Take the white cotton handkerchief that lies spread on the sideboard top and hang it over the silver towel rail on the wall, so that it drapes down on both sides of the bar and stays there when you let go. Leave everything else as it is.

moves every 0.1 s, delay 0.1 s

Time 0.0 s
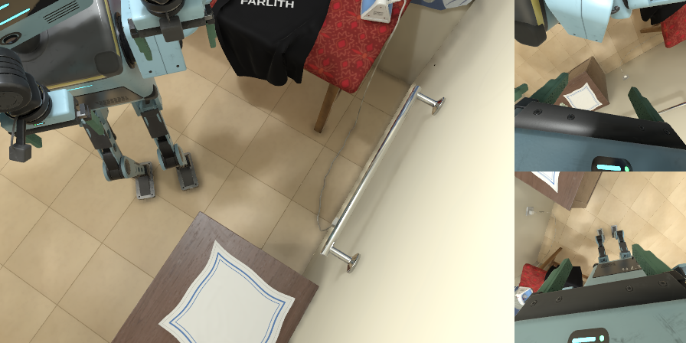C574 R410681324501600500403500477110e342654299 L465662361500600499597500524110e499642421

hold
L501505496500497501500
L503512490500494502495
L505521483501489503500
L507529476501484503496
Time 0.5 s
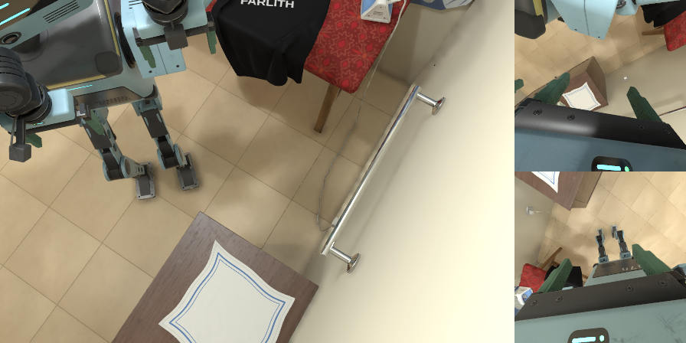C574 R410681324501600500403500477110e342654299 L466667357497600500594503533105e501643420

L509535471501481504500
L510538468500479505497
L510539467500479505500e505500486
L509539467501479505496e503498484
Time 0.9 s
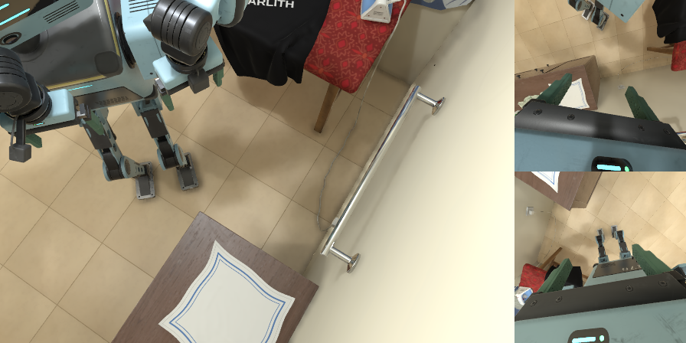C574 R410681324501600500403500477110e342654299 L471684343490599499579508560098e503644414

L509539467501478505500e504498481
L509539467500478505496e504499479
L510539466500478505500e504499477
L510540466500478505497e503500474
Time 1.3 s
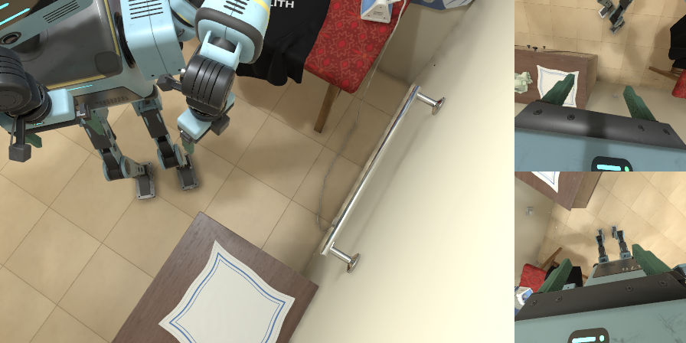C574 R410681324501600500403500477110e342654299 L475701328483598497554512583090e505643404

L510539466500479505500
L510538466500479505496
L511538466500478505500
L511539465500478505496
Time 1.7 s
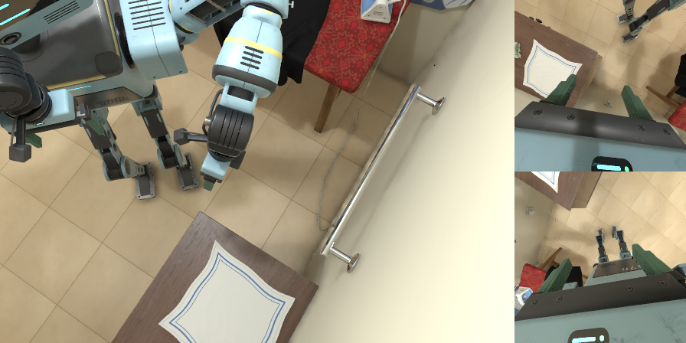C574 R410681324501600500403500477110e342654299 L479718313477597492523514596083e506644390

L510539465500478505500
L510539465501478505497
L511538465501478504500e507520467
L511538465500478504496e509525469
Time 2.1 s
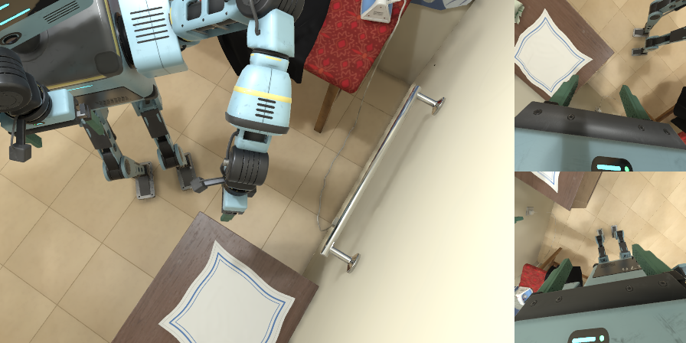C574 R409681324501600500403500477110e342654299 L484736298473595485490512599076e508651375

L512539465500478505500e504523468
L512539465500478505496
L511539465500478505500e501526469
L511537464500478505497e501529471
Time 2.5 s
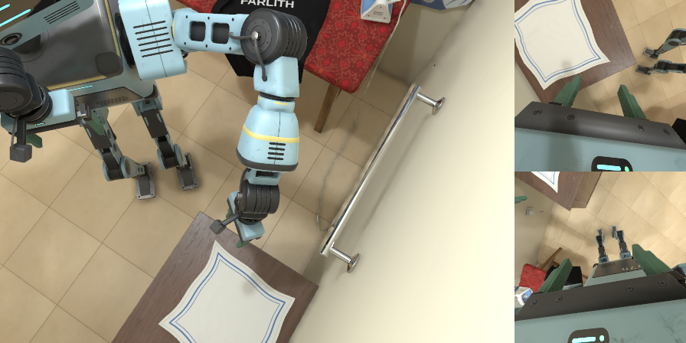C574 R409681324501600500403500477110e342654299 L489753282472593477457509590068e509661360

L511539464500478505500e500533471
L511539465500478505497e499535473
Re500500500 L511536466500479504500e496534474
L511534469500481504500
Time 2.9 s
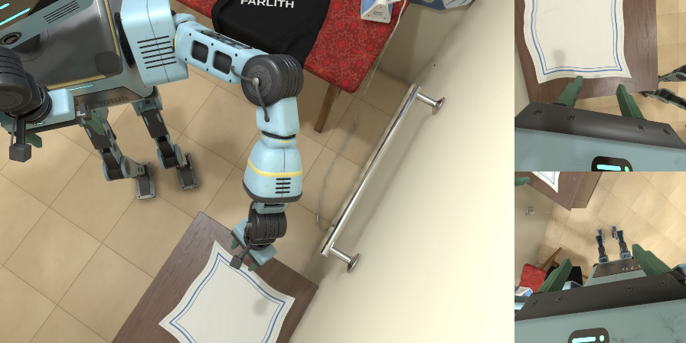C574 R410681324501600500403500477110e342654299 L493770267474592470430503571062e508677348

L509527475500484503500
L506519481500488502500
L503510488499493501500
L501504496499498501503
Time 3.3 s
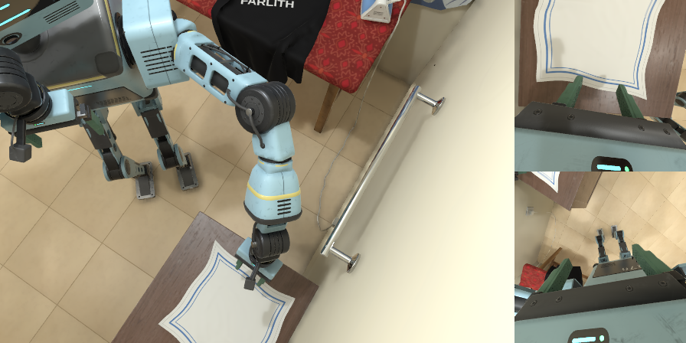C574 R410681323501600500403500477110e342654299 L496779259476591466418500558062e505685341

hold
L500500500500500500496
hold
hold
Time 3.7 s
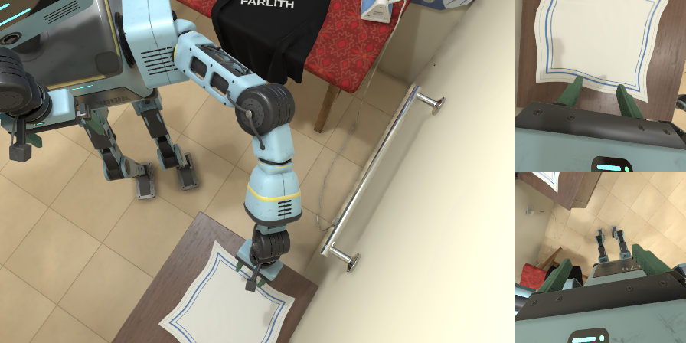C574 R410681324501600500403500477110e342654299 L496779259475591466418500557060e505686341

hold
L500502500
L500510501
L499519501
L499526501
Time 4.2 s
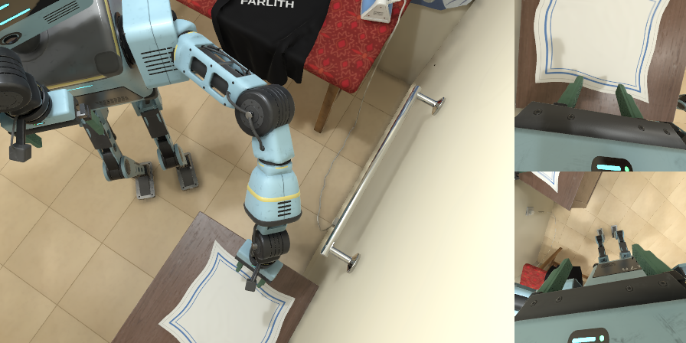C574 R410681324501600500403500477110e342654299 L496782259476591466418500557060e505689340

L499527501
L499521501
L500513501
L500510500
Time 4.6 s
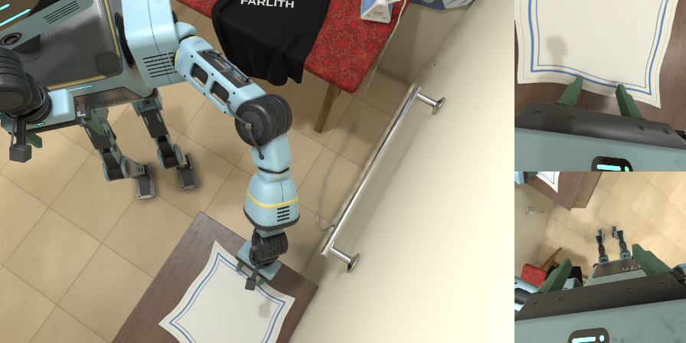C574 R410681324501600500403500477110e342654299 L496792259475591466418500558060e505695339

L500509500
L500505500
L500504501
hold
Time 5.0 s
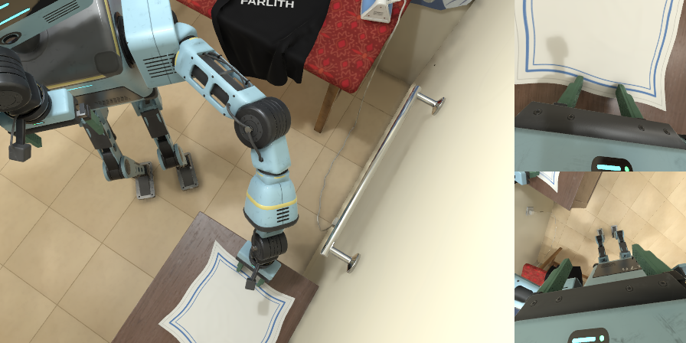C574 R409681324501600500403501477110e342654299 L496794259476590465418500557060e505697338

hold
L500504501501500500490
L500504501501500500490
L500504501501500500490
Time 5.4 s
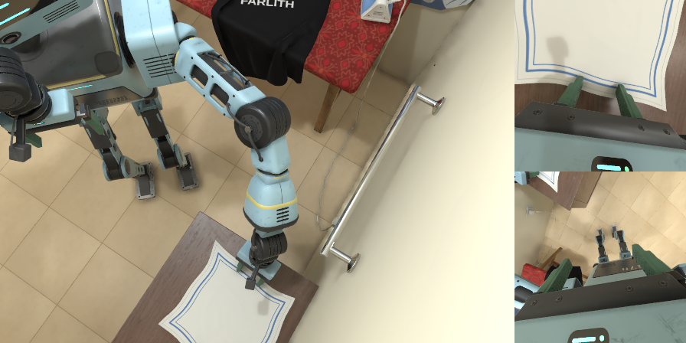C574 R409681324501600500403500477110e342654299 L496794259476591465418501557052e504697338

L500504501502500500490
L500504501502500500490
L500504501501500500490
L499504502501500500490
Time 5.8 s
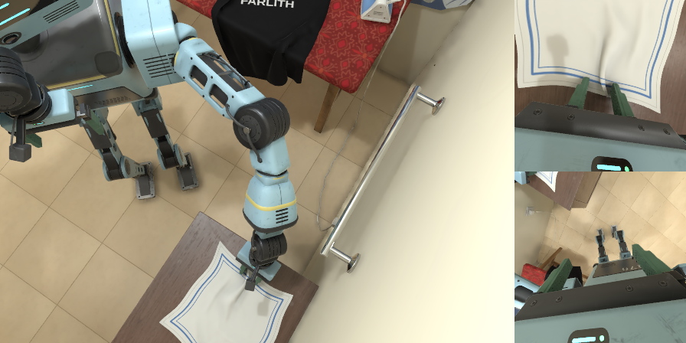C574 R409681324501600500403500477110e342654299 L496794259476591466418500557033e504697338

L499504502502500500490
L499504502502500500490
L500504501501500499490
L500503501501500499490
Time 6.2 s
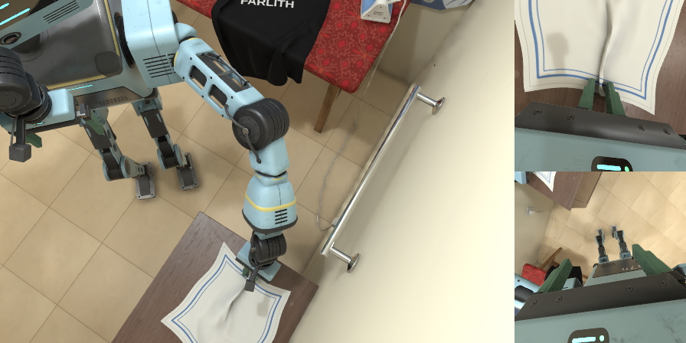C574 R409681324501600500403500477110e342654299 L496794259477591467418500557013e503696337

L499503502501500500494
L500503501501500500495
L500502501
L500494501
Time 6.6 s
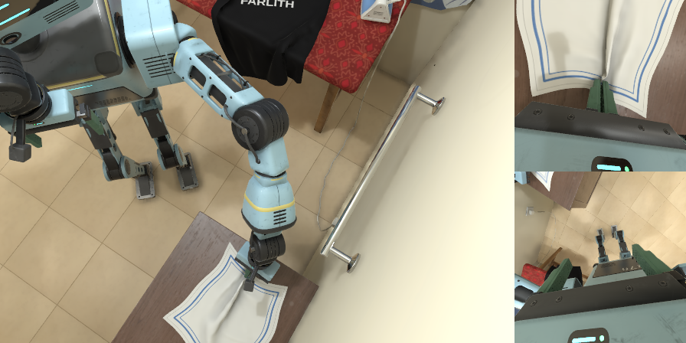C574 R409681324501600500403500477110e342654299 L496794259478592467418500557003e503696337

L500483500500500501500
L501469500499500501500
L501460502498499501500
L504455505496493501500
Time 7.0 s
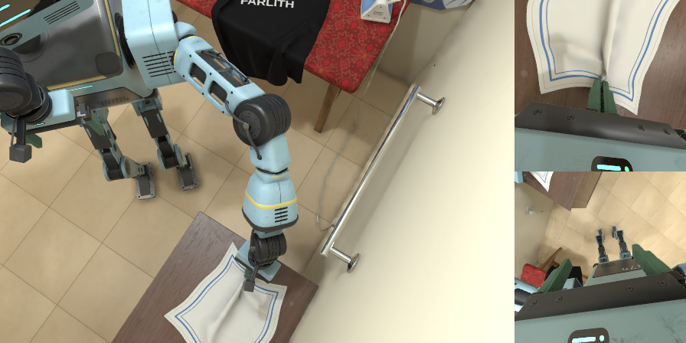C574 R410681324501600500403500477110e342654299 L496785259477591466418500557002e505686340

L507453508496487500500e508459524
L509451511496485499500e506460527
L509452512496486499500e503460528
L509452511496486499500e501464528
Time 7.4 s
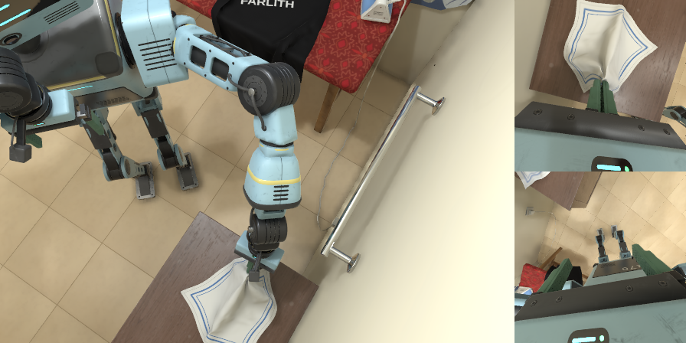C574 R410681324501600500403500477110e342654299 L499763263485589456409504540002e508668352

L509455512496485499500e500468529
L509456510496486499500e498471527
L508462509497488500500e498477524
L506472507498491500500e500487518
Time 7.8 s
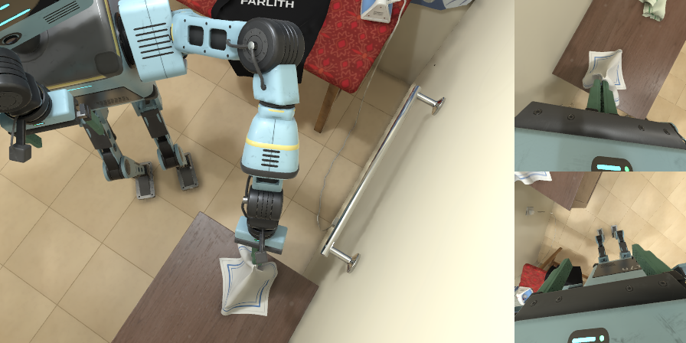C574 R410681324501600500403500477110e342654299 L503743269496585448402507520002e507656364

L504481504499494499500e501493513
L503491502e501497507
hold
hold
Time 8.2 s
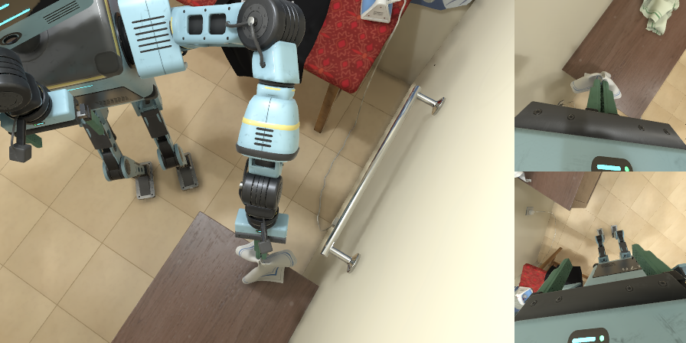C574 R410681324501600500403500477110e342654299 L505736271500585447401508512002e508654367

hold
hold
hold
hold
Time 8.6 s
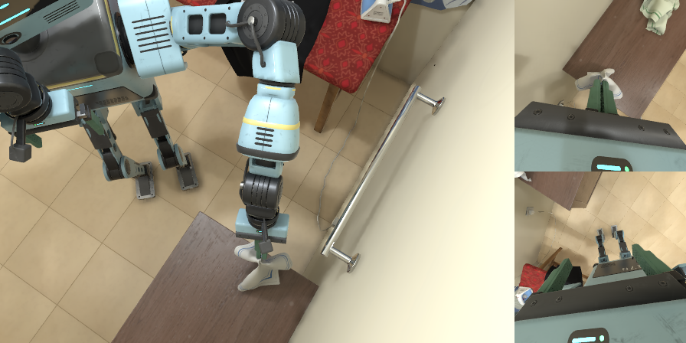C574 R410681324501600500403500477110e342654299 L505736270500585447401508512002e508654367

hold
hold
L503491504499497500500e502498509
L507481509498494500500e503495518
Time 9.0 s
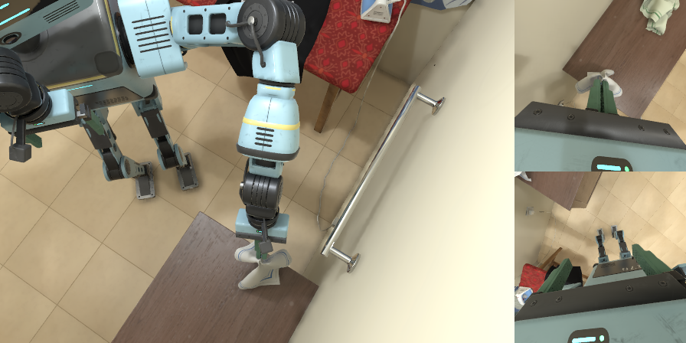C574 R410681323501600500403500477110e342654299 L505736271501585447401508512002e508653369

L511469515497492499500e500487526
L514461518497489499500e496482530
L516456520497487499500e499487535
L518455521497487499500
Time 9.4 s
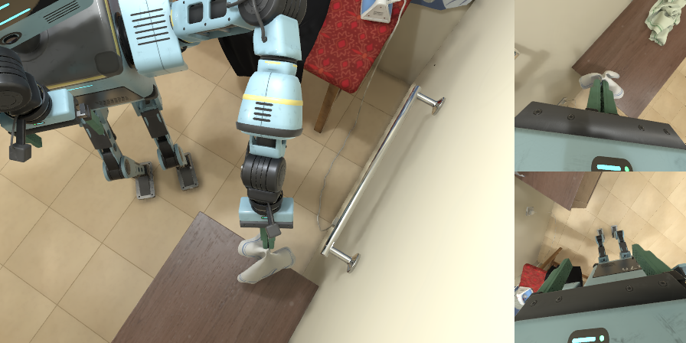C574 R410681324501600500403501477110e342654299 L510721278509582444400509497002e508648382

L519453521496487499500
L518453522496486499500
L518452522496486499500e493492530
L518452522497487499500e497498528
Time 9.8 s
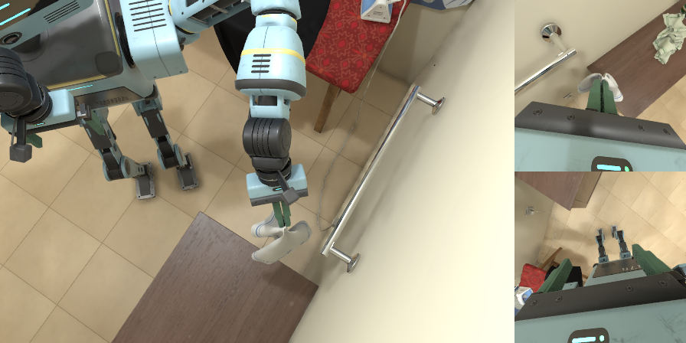C574 R410681324501600500403500477110e342654299 L518700288522578442403509476002e505643397

L519454522497487499500e494495524
L519453522496486499500e490492521
L518452522496486498500e494497518
L518452522496486498500e495498515
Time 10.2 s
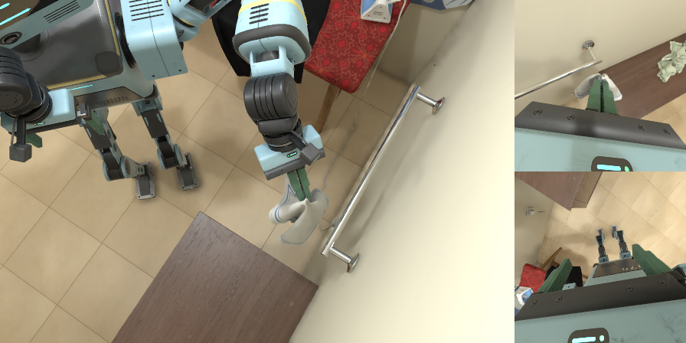C574 R410681324501600500403500477110e342654299 L527679298535574443410508456002e503641407

L518453522496486499500e495498512
L519453522497486499500e495498508
L521454522497486499500e497498504
L524455521496485499500e497497501
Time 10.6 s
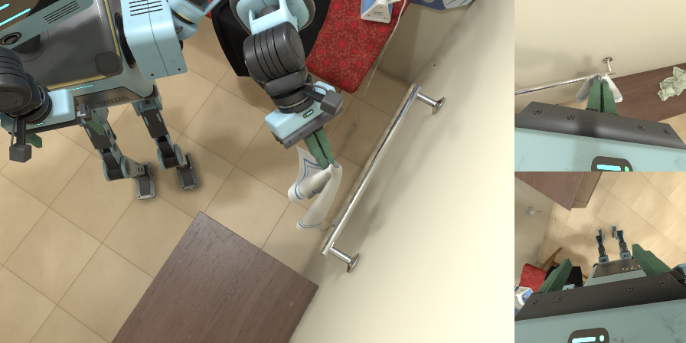C574 R410681324501600500403500477110e342654299 L535658308547571447422506438002e501641411

L529462517496486498500e496495496
L533470513497488498500
L536478508497490499500
L538485504498492499500
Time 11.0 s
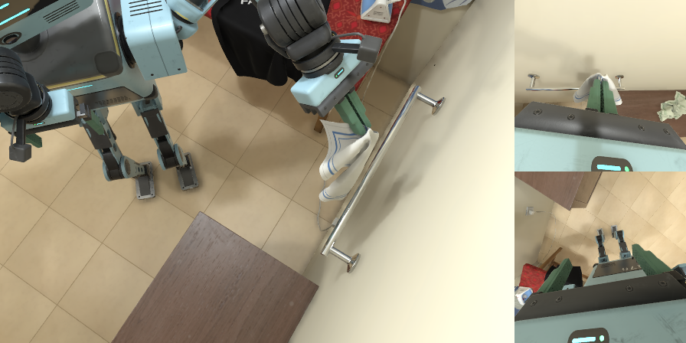C574 R410681324501600500403500477110e342654299 L548643316558567454435503424002e500639408

L540493500498494499500
L540497497498495499500
L540499496498494499500
L538500497499494499500
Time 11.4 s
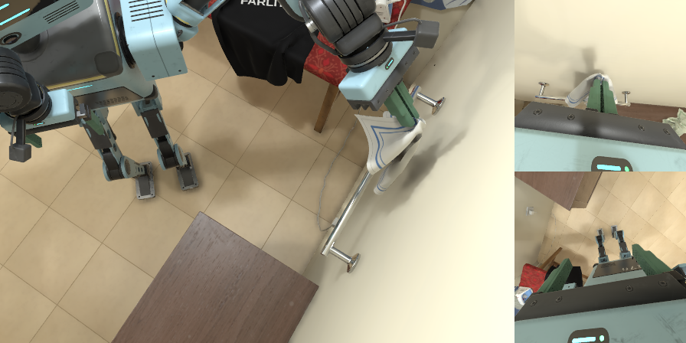C574 R410681324501600500403500477110e342654299 L565640315562566457443501418002e502639399

L531500497499496499500
L522499497499497499500
L511499499
hold
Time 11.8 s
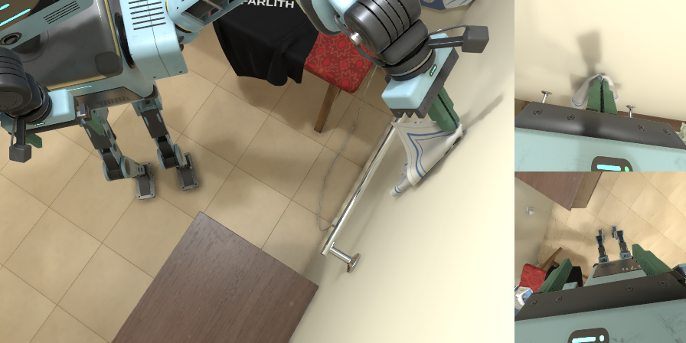C574 R410681324501600500403500477110e342654299 L577640314565565460448500415002e503641391

hold
hold
hold
hold
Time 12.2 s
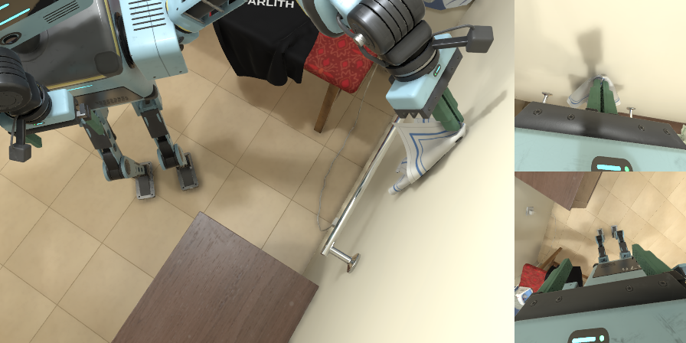C574 R410681324501600500403500477110e342654299 L577640314565564460448500415002e503641392

L500510500
L500520500
L500528500
L500532500
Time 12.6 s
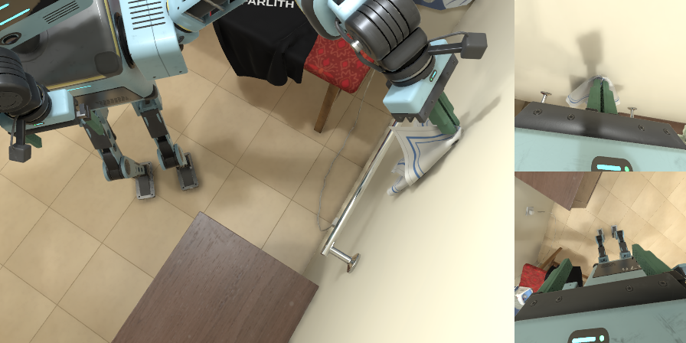C574 R410681324501600500403500477110e342654299 L578647314566564461448501415002e505643396

L499534500
L499534500
L499534501
L500534501e510514512
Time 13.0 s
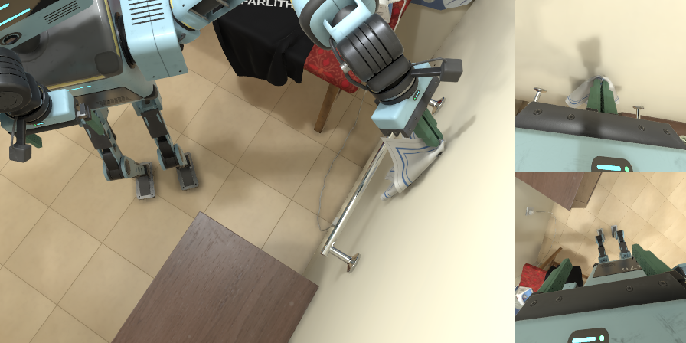C574 R410681324501600500403500477110e342654299 L577660314566564461448500414002e508647402

L500534500499501501500
L500534500
L499534500500500500500
L498534500
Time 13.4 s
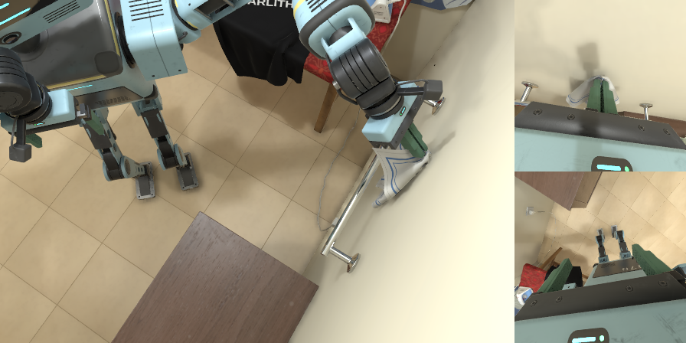C574 R410681324501600500403500477110e342654299 L578676314565564460448500415002e512653406

L498533501
L496532503
L487526508501500502500
L477517514502500503500
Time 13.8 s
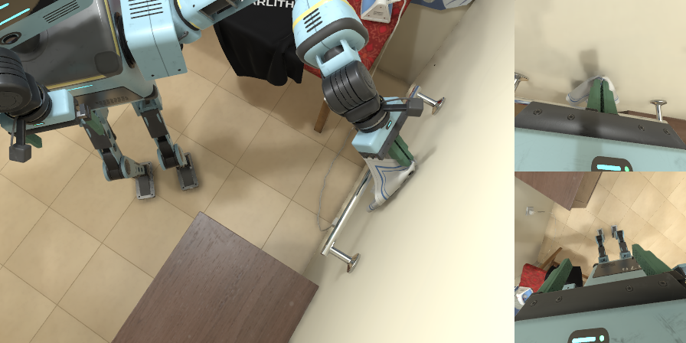C574 R410681323501600500403500477110e342654299 L576690315565565460448500415002e514657410

L471508518503500504500
L469504519503500505500
L470508518503500505500
L471514517503500505500
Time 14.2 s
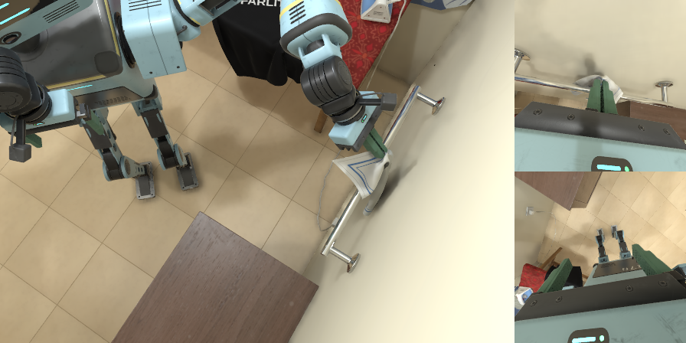C574 R409681324501600500403501477110e342654299 L563694323561570462448500415002e511656419

L474519516503500505500
L477524515503500505500
L481529512504500506500
L485533509504500506500
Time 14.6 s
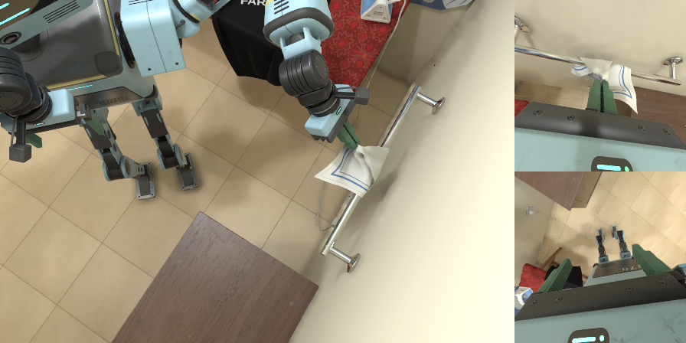C574 R409681324501600500403500477110e342654299 L552704330556575466448500415002e510656424

L491536505503500505500
L497536502503500505500
L503535499503500505500
L507535496503500505500
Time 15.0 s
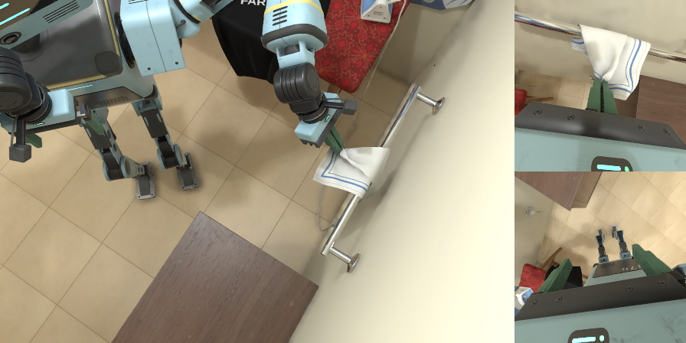C574 R410681324501600500403500477110e342654299 L550719331550581469448500415002e513661422

L512533493503500504500
L514530492503500504500
L512523493502500504500
L509517495e507510490
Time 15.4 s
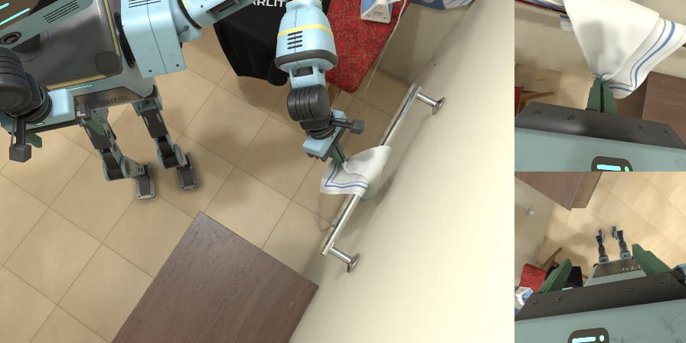C574 R410681323501600500403500477110e342654299 L555733328544586473448500415002e519669416

L504509497500500501500
L501502499
hold
hold
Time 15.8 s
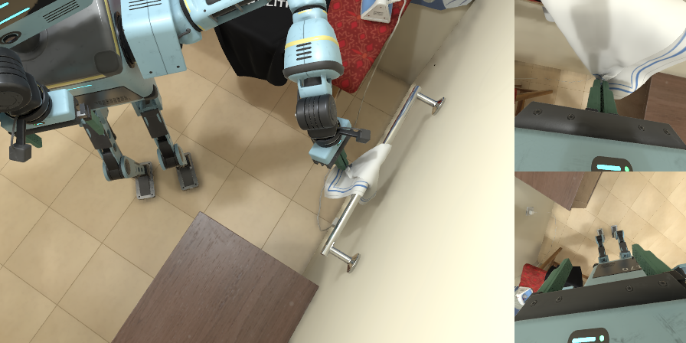C574 R410681324501600500403500477110e342654299 L557737327542587474448500415002e520670415

hold
hold
hold
hold
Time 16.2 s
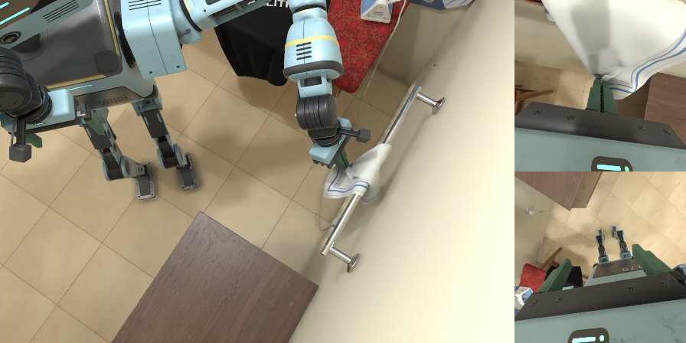C574 R410681324501600500403500477110e342654299 L557736327543587474448500415002e520670415

hold
hold
hold
hold
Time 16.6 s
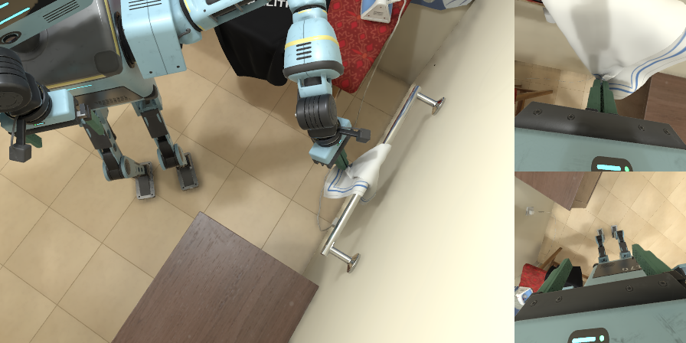C574 R410681324501600500403500477110e342654299 L557736327543587474448500415002e520670415

hold
hold
hold
hold
